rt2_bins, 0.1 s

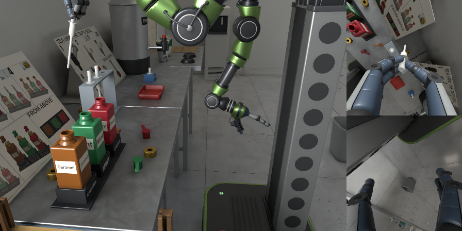R 17 -205 604, -65 -15 -75, 69 -52 -50, 126, tips 0 -75 146, 12 74 147, -12 74 147. L 648 186 1154, 22 0 -98, 82 -54 19, 1, tips 0 9 145, 12 -10 147, -12 -9 147. Base. Camera 239 1055 1217, 12 -91 -41, -99 -12 -2

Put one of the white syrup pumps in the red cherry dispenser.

0 128 128 128 128 128 128 0 128 128 128 128 128 128 128 128 128 117 147 127 125 133 139 255 128 128 128 128 129 127 128 129 128 128 128 128
